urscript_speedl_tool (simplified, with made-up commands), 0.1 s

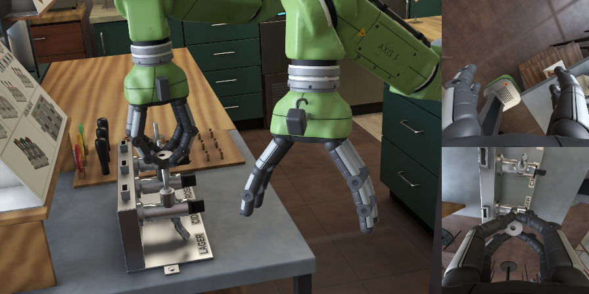R -113 325 774, 0 100 0, 94 0 35, 0, tips 20 -5 143, 18 7 143, -18 9 144, -18 -13 145. L 84 333 587, -8 98 -18, -92 0 39, 126, tips 18 74 147, 18 -74 147, -18 -74 147, -18 74 147. Base. Camera 501, -3 38 92, 100 7 0

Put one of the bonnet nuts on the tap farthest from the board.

right: speedl(in_tool([-0.002, -0.002, 0.041, 0.00, 0.00, 0.00]), a=5)
right: rq_move(255)
right: set_thumb([0.000, 0.000, 0.000])
right: set_index([0.000, 0.000, 0.000])
right: set_middle([0.000, 0.000, 0.000])
right: set_ring([0.000, 0.000, 0.000])
left: speedl(in_tool([0.000, 0.000, 0.000, 0.00, 0.00, 0.00]), a=5)
left: rq_move(0)
left: set_thumb([0.000, 0.000, 0.000])
left: set_index([0.000, 0.000, 0.000])
left: set_middle([0.000, 0.000, 0.000])
left: set_ring([0.000, 0.000, 0.000])
set_base([0.000, 0.000, 0.00])
